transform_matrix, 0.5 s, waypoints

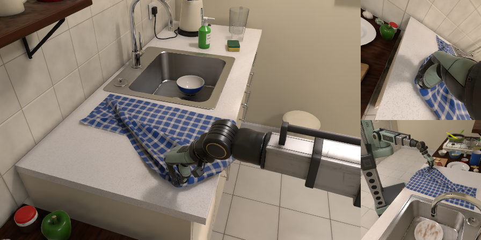R 437 -520 936, 1 -2 -100, 45 -89 2, 0, tips 15 39 123, 21 49 125, 8 50 125, -13 47 122. Camera 680 -18 1564, -36 -72 -60, -89 45 0
matrix: 0.891 0.454 0.006 0.437 0.454 -0.891 -0.020 -0.520 -0.004 0.021 -1.000 0.936; gripper: 0.000; thumb: 0.015 0.039 0.123; index: 0.021 0.049 0.125; middle: 0.008 0.050 0.125; ring: -0.013 0.047 0.122

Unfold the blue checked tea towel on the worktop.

matrix: 0.891 0.455 0.008 0.441 0.455 -0.890 -0.017 -0.513 -0.001 0.019 -1.000 0.933; thumb: 0.019 0.070 0.107; index: 0.019 0.029 0.116; middle: 0.005 0.040 0.119
